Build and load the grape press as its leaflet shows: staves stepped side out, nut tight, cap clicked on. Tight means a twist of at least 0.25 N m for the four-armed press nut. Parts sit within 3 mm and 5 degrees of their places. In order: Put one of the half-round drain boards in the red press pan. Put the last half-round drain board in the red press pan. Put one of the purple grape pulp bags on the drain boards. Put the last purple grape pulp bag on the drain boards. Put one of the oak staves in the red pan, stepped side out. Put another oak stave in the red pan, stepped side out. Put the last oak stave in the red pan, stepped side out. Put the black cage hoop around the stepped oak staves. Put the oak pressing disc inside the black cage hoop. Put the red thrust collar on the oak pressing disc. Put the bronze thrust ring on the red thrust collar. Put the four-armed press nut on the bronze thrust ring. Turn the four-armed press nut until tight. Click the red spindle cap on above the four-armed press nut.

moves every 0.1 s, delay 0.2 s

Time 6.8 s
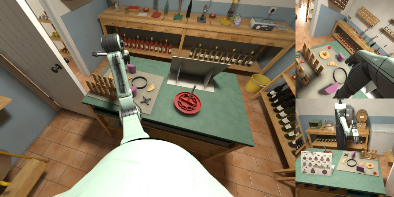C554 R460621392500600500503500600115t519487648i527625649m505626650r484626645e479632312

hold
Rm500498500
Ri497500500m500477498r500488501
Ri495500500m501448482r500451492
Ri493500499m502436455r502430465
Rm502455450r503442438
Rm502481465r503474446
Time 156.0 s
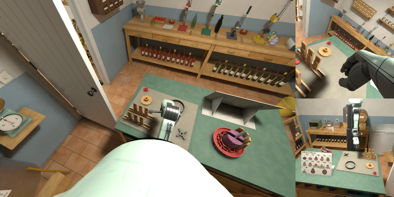C554 R524677346492600503527500596019t520537649i531575650m508575650r487548580e504667245

R455503526504508509500
R467505520503506507500
R482509511502503504500
R493510505501501502500
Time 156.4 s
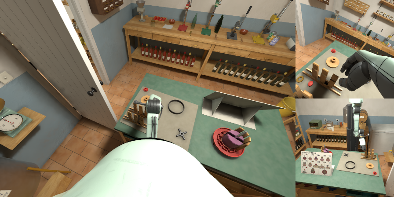C554 R502678358479597509539500592019t520537649i531575650m508575650r487548580e502667249

R498507501
hold
R500500500
hold
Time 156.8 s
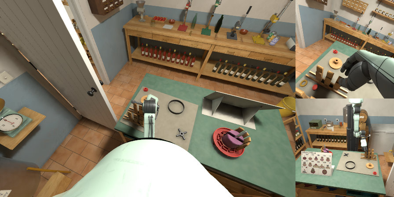C554 R499681360477597510541500591019t520537649i531575650m508575650r487548580e502667249

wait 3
R501508501500501501500t500498500i500502500m500503500
R501517502
R501520501500501500500i500502500
R500516500
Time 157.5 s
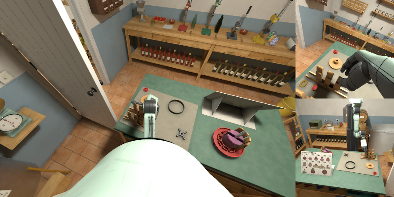C554 R499682360476597511542500591019t519537649i531575650m508575650r487548580e502667248

R500509500
R500503500
hold
hold
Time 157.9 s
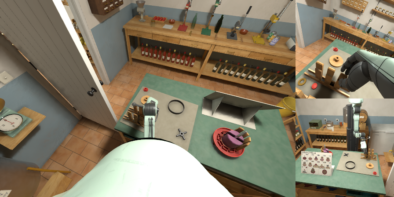C554 R499689361476596511542500591023t519535649i531577650m508578650r487548580e502667245

Rt500505500i500496500m500497500
Rt500506500i500494500m500495500
Rt500506500i500494500m500495500
Rt500505500i500494500m500495500
Rt500505500i500494500m500495500
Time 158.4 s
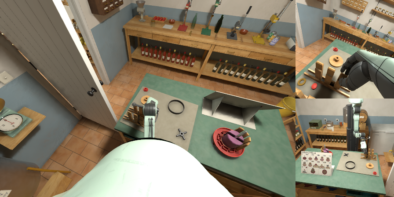C554 R499689361476596511542500591017t519539649i531574650m508575650r487548580e502667245

Rt500505500i500494500m500495500
Rt500501500i500498500m500495500
Rt500507498i499496499m500498499
Rt502517494i498492497m500495497r500501497
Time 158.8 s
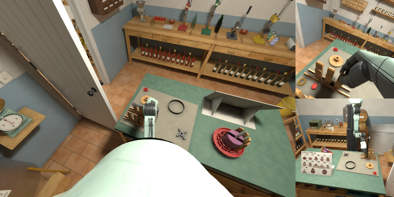C554 R499689361476596511542500591007t519543650i531568651m508569650r487548580e502667245

Rt503526490i497488495m499491495r500500496
Rt503527489i497486494m499489494
Rm499488494r500500497
Rr500500497
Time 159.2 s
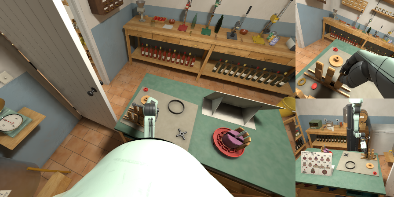C554 R499689361476596511542500591004t519545649i531567651m508569650r487549577e502667245

Rr500500497
Rr500501497
R500495500r500501497
R500487500
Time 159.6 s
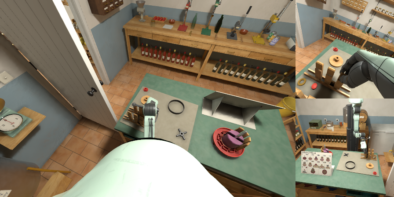C554 R499689361476596511542500591003t519545649i531567650m508568650r487548573e502667245

R500481500r500501497
R500480500
R500486500
R500494500r500501498
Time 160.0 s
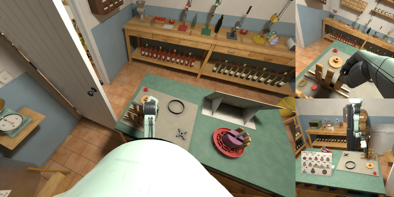C554 R499685361476596511543500590003t519545649i531567650m508568650r487550570e502667247

R500499500
hold
hold
R508497496
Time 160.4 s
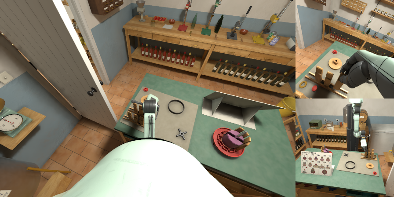C554 R499681361476597511542500591003t519545649i531567650m508568650r487551567e502667249

R518493491500499500500
R531488484500498500500
R542485478500497500500
R547485475500497500500
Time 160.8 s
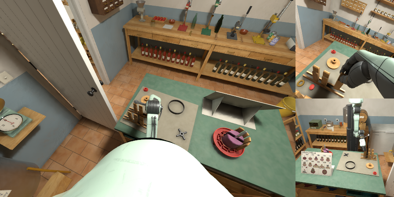C554 R505679358476597511541500591003t519545649i531567650m508568650r487551567e502667248

R549486475499497500500
R549488476499497500500
R549491476
R549493476499498499500
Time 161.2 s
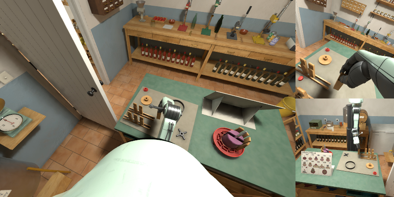C554 R525673347475596510537500593003t519545649i531567650m508568650r487551567e504667246

R550495475499497499500
R552498475499497500500
R554500473499498500500
R554502471499498499500
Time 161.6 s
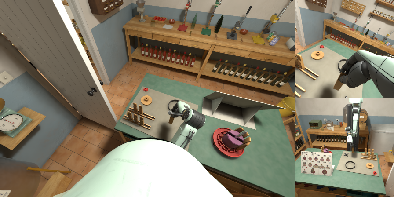C554 R547670336475596509534500594003t519545649i531567650m508568650r487551567e509666248

R554504468
R555505464
R553506461
R552506460
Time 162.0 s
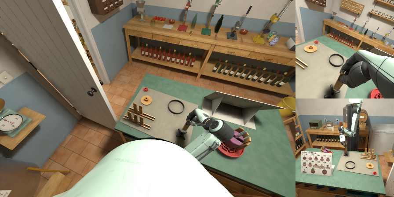C554 R571671322475596508531500595003t519545649i531567650m508568650r487551567e518665250

R552505461
R553504461
R555502464499499499500
R556499468499498499500
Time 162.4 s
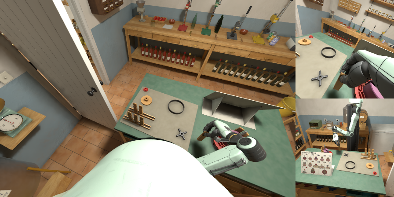C554 R594673305475596508531500595003t519545649i531567650m508568650r487551567e530662248

R556496476499496500500
R556493483500495500500
R552492490500494499500
R546493495500494499500
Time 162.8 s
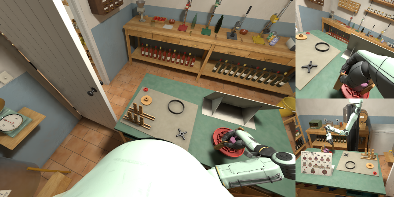C554 R619673292474596507527500596003t519545649i531567650m508568650r487551567e549655246

R541495498500494499500
R536501501500494498500
R530508503500495499500
R520513504500497499500
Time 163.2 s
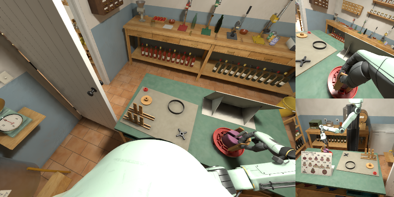C554 R639671289473596505517499599003t519545649i531567650m508568650r487551567e569641246

R509516504
R502513503
R499505502
hold
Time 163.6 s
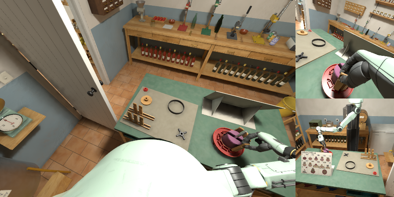C554 R646677291473596504513499599003t519545649i531567650m508568650r487551567e577632247

hold
hold
hold
hold
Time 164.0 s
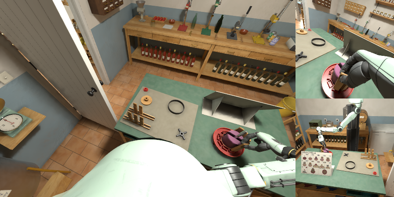C554 R646677291474596504513499599003t519545649i531567650m508568650r487551567e577633248

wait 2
R500501500501500500500
R501503501
R500504501501501500500
R500504501
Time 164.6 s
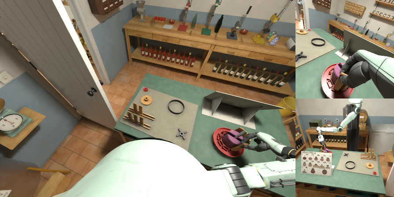C554 R646677291474596505513498599003t519545649i531567650m508568650r487551567e577633247

R499505500
R500504500
R500505500
R500505500
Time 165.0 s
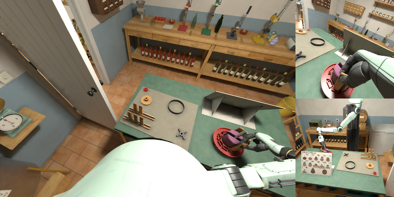C554 R646680291474596506514498599003t519545649i531567650m508568650r487551567e577633247

R500505500
R500504500t504525490i497485494m499488494r500501500
R500504500
R499505500
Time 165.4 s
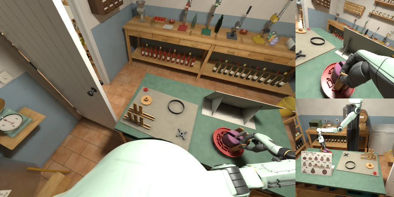C554 R646682291474596506514498599003t519545649i531567650m508568650r487551567e577634247

R499505500
R500505500
R500503500
hold
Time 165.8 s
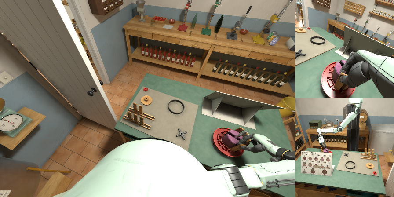C554 R646684291474596506514498599003t519545649i530567650m507568650r487552567e576634247

hold
Rt502517494i499490496m500492496
Rt501504499i500498499m500498499
Rt500499500i500501500m500501500
Ri499501500
Rm500501500
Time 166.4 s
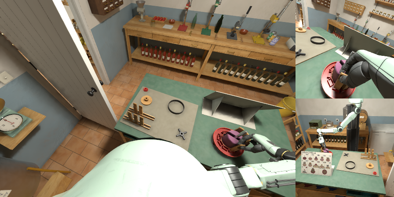C554 R646685291474596506514498599005t519544649i531568650m508569650r487552567e576634247

Rt500500499i499501500
Rt500497500i500504500m500504500
Rt500493500i500508500m500507500r500498504
Rt500494500i500506499m500505500r500497507
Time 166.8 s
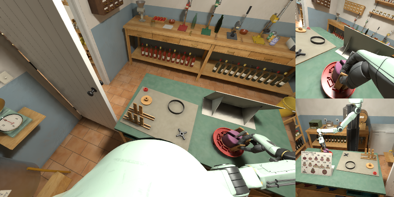C554 R646685291474596506514498599008t519543649i530569651m508570650r487552567e576634247

Rt500497500i500502500m500502500r500497509
R500497500m500499500r500499507
R500490500r500500505
R499481500r500500503
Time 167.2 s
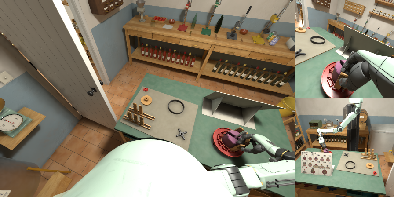C554 R646685291474596506514498599020t519537649i530575650m508576650r487549575e576634247

R497473499
R493470499
R483473499500502500500
R472481499501503500500
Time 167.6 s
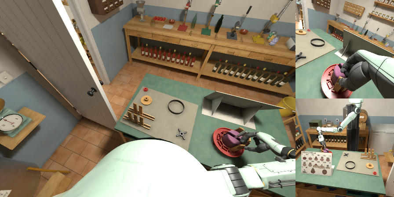C554 R645675291474596506514497599019t519537649i530575650m508575650r487549579e576634247

R463491500501503500500
R459498500501503500500
R454503503501503500500
R448506506501504500500
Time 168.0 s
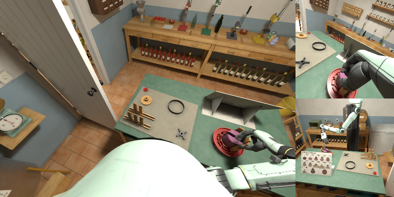C554 R633668291476597508519496598019t519537649i530575650m508575650r487549579e567643246

R444507510500504500500
R441507515500503501500
R440505519500502502500
R441504523499502502500
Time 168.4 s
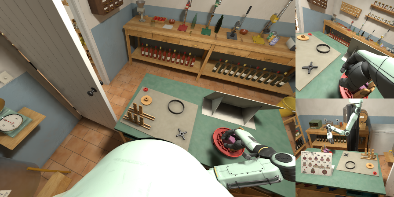C554 R610670294479597510525495597019t519537649i530575650m508575650r487549579e547656246

R443503525
R444502527499501502500
R445501528499501502500
R444502528500502502500
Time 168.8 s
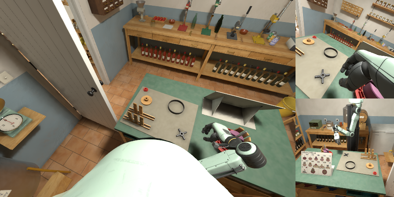C554 R584671304478597510528497596019t519537649i530575650m508575650r487549579e527664246

R445503528500502501500
R445504526500501501500
R447504523500502501500
R450505521500502501500
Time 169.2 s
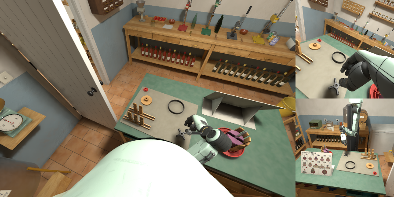C554 R560672317477597508530499595019t519537649i530575650m508575650r487549579e511667244

R451505519501502501500
R454505517501502501500
R456504516501502501500
R457504515500502501500
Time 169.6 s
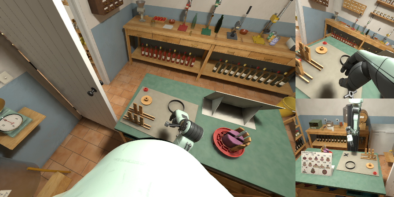C554 R538674325477597508534500594019t519537649i530575650m508575650r487549579e500667237

R458504514500502501500
R459503513501502501500
R459502513501502501500
R459503513
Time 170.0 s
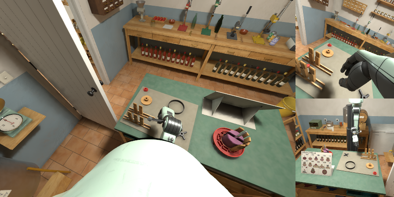C554 R519676332477597509537500593019t519537649i530575650m508575650r487549579e498667230

R460503513500502501500
R460503512
R462504511501502501500
R470507509
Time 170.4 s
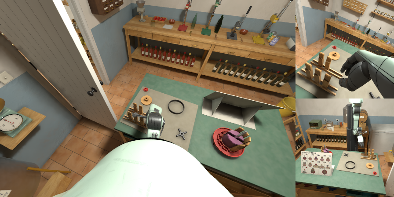C554 R501677338477597510540500592019t519537649i530575650m508575650r487549579e500667229

R483510505
R494510501
R499506500500500500500
hold
